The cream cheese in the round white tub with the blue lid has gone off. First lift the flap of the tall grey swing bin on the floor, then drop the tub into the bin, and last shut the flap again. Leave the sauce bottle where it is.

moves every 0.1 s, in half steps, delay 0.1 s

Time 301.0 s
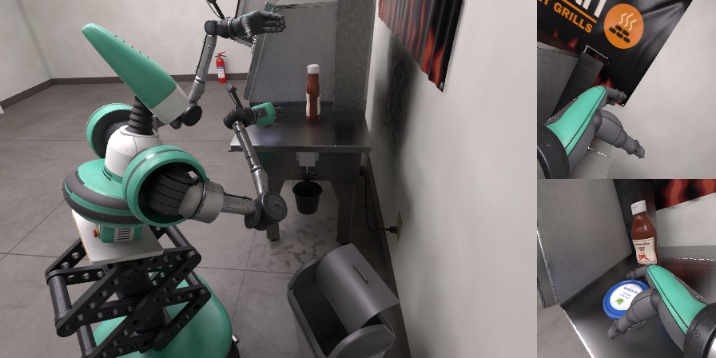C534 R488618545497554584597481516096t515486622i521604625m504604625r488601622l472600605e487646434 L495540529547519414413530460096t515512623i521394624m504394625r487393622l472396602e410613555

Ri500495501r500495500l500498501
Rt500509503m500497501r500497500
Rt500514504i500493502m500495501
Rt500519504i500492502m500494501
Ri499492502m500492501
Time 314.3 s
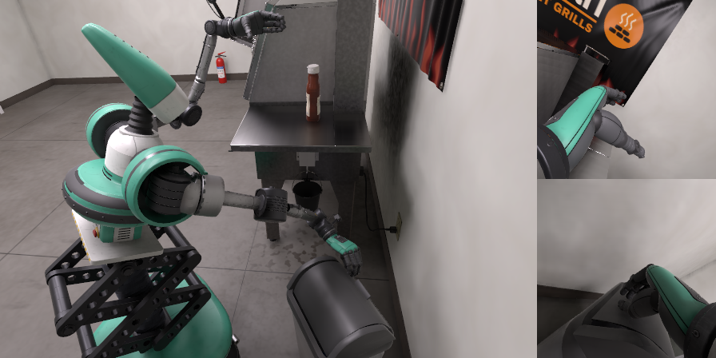C534 R557727443515585449568454443008t515536624i521559626m504559625r487559622l473560609e491641433 L495540529547519414413530460096t515512623i521394624m504394625r487393622l472396602e410613555

R497506500t499499500
R497504500
R497504500
R499502499
R499502499
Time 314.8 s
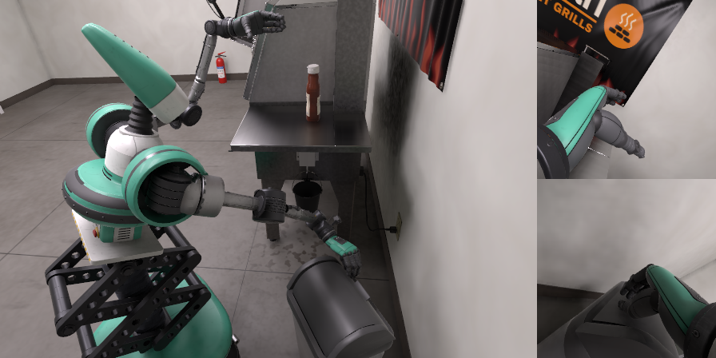C534 R557728443515585449568454443008t515535624i521559626m504559625r487559622l473560609e490643434 L495540529547519414413530460096t515512623i521394624m504394625r487393622l472396602e410613555

R499502499
hold
hold
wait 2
R506478503
R513456505t499496500i500502500m500503500r500503500l500503500
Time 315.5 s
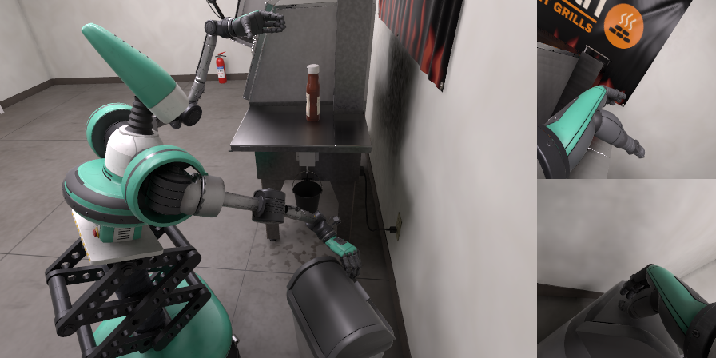C534 R557729443515585449568454443008t515535624i521559626m504559625r487559622l473560609e489643434 L495540529547519414413530460096t515512623i521394624m504394625r487393622l472396602e410613555

R513434499t500491500i500508500m500508500r500508500l500508500
R503426494t500487500i500513500m500513500r500509500l500510500
R495416489t501484500i500517500m500514500r500512500l499515500e549424450
R488410484t500483500i500518500m500515500r500516500l499519500
R478408477499502501500t500482500i500518500m500517500r500520500l500520499
